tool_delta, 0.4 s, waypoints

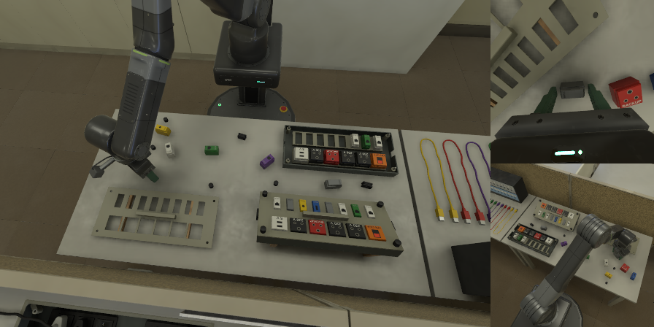R -327 684 287, 0 100 0, -76 0 65, 61. Base. Camera 1430, -2 91 42, 100 2 0

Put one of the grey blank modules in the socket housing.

R500500498500500500471 B500500500
